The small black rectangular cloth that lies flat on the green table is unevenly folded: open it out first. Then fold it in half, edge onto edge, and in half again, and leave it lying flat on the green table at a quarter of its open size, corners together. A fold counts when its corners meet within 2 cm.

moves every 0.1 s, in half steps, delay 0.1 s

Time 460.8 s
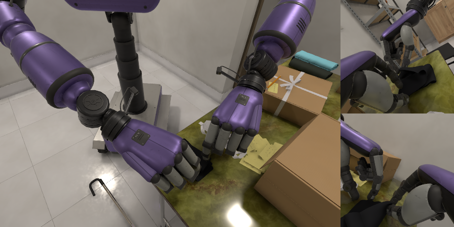C545 R516636322551586492568454443000t538573716i538600719m510576630r483570616l462568605e370543418 L541640343480593468549537579005t537435719i537383719m511424630r483430615l462432604e632515475

Lt499502500
L501502502t496504500
Lt494505500
Lt494505500
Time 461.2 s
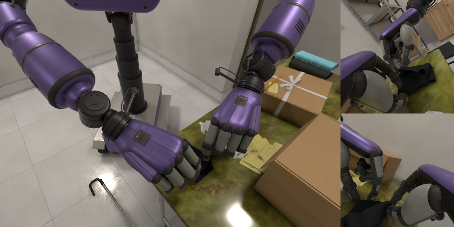C545 R517636322551586492568454443000t538573716i538600719m510576630r483570616l462568605e370544418 L541641343481593468548537579003t536432717i537383719m511424630r483430615l462432604e631514473

R498500504
L501498502500500500500
L500496500502500499500t497504501
L500496496t498502502
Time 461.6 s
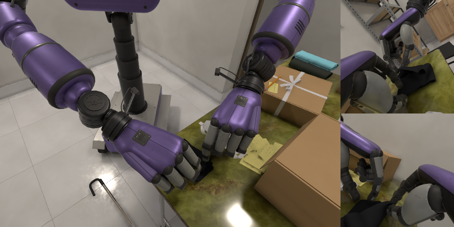C545 R517636322551586492568454443000t538573716i538600719m510576630r483570616l462568605e370544418 L540641343480593468548537580003t533433716i537383719m511424630r483430615l462432604e631514473

L496494493501500497500t498500502
L497496495t499497501
L497498495t499497501
L497496495t500499500
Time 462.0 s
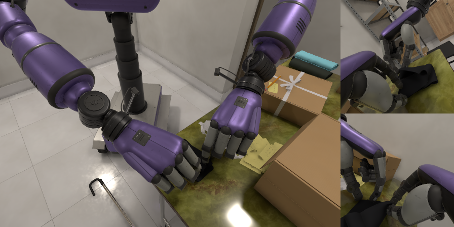C545 R517636322551586492568454443000t538573716i538600719m510576630r483570616l462568605e370544418 L540640341481593469548536580002t531432718i537383719m511424630r483430615l462432604e629512470

L497494495t499502500
L499492494t498509500
L499492494t502505500
L500492496t501505500
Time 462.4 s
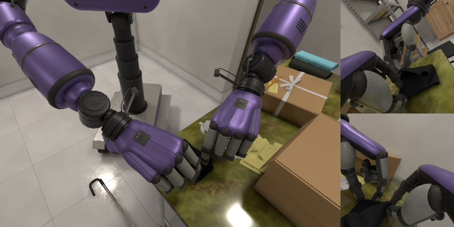C545 R517636322551586492568454443000t538573716i538600719m510576630r483570616l462568605e370544418 L539640339482593469548536580006t530436718i537383719m511424630r483430615l462432604e628512469

L499494498t502499499
L500494500t503498500
Lt505498500
hold
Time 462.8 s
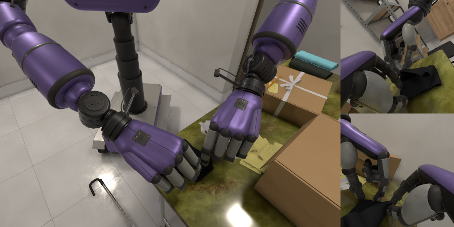C545 R517636322551586492568454443000t538573716i538600719m510576630r483570616l462568605e370544418 L539640338482593469548536580006t533436718i537383719m511424630r483430615l462432604e628511468

hold
L500498500502502499500
L499500498505504497500
L496500498507508496500
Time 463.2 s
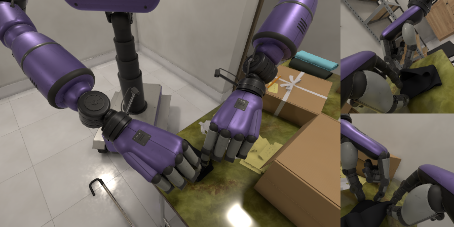C545 R517636322551586492568454443000t538573716i538600719m510576630r483570616l462568605e370544418 L539640338482594470549535580006t536436718i537383719m511424630r483430615l462432604e628511468

L496500498506508494500
L496502498508508493500
L494502497508508493500t498500501
L494502497506506494500t497499501
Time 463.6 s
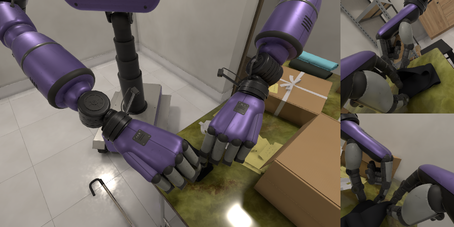C545 R517636322551586492568454443000t538573716i538600719m510576630r483570616l462568605e370544418 L538641337483596477556528578005t537434718i537383719m511424630r483430615l462432604e625509464

L497502499504504495500t495498500
hold
Lt496501499
Lt497504500
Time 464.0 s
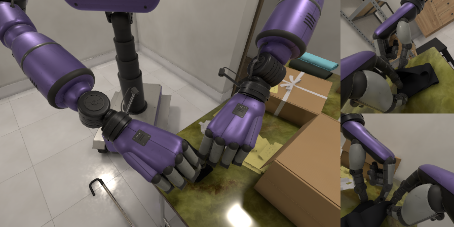C545 R517636322551586492568454443000t538573716i538600719m510576630r483570616l462568605e370544418 L538641337485597481559524577000t533430717i537383719m511424630r483430615l462432604e623506460

Lt498506500
Lt500509501i500505500
Lt502505502i501505501
Lt500503502i501505500
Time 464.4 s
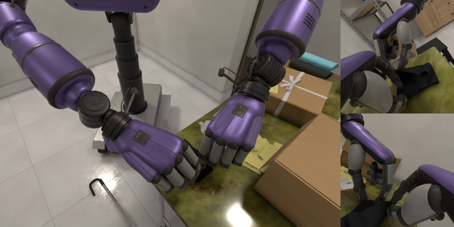C545 R517636322551586492568454443000t538573716i538600719m510576630r483570616l462568605e370544418 L538641337485597481559524577003t532434716i537385720m511424630r483430615l462432604e623506460

Lt499500502i501505500
Lt497499502i500506500
Li500506500
Lt498501501i500507499
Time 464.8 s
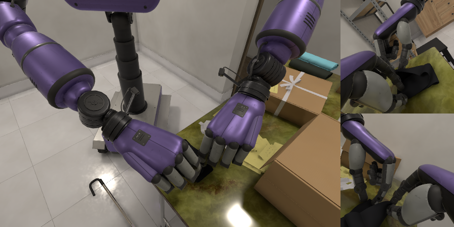C545 R517636322551586492568454443000t538573716i538600719m510576630r483570616l462568605e370544418 L538641337485597481559524577000t532432718i538392720m511424630r483430615l462432604e623506460

Lt498504500i499509498
Lt497510500i499509498
Li499508498
Lt498510500i500508497
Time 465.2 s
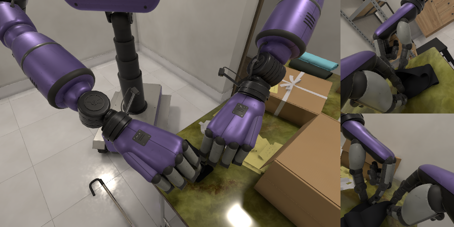C545 R517636322551586492568454443000t538573716i538600719m510576630r483570616l462568605e370544418 L538641337485597481559524577000t531433718i537402718m511424630r483430615l462432604e623506460

Li499509497
L502502503t498505501i499508498
Lt499501502
Lt500496502
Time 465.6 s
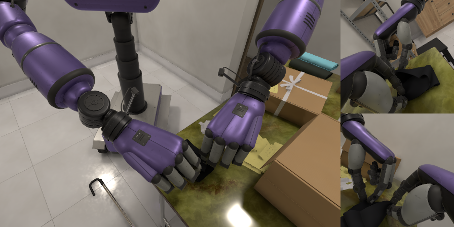C545 R517636322551586492568454443000t538573716i538600719m510576630r483570616l462568605e370544418 L537641337485597481559524577000t530437717i536409717m511424630r483430615l462432604e623506460

Lt503501502i500508497
Lt507479494
Lt507477492
hold
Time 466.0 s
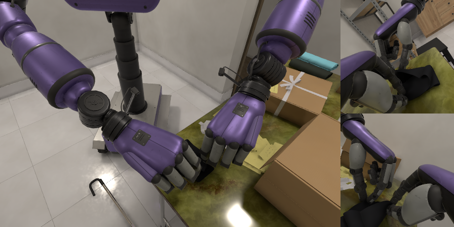C545 R517636322551586492568454443000t538573716i538600719m510576630r483570616l462568605e370544418 L538641337485597481559524577000t531434718i537408717m511424630r483430615l462432604e622506460

Li499509496
Lt504482494
hold
Li499511496
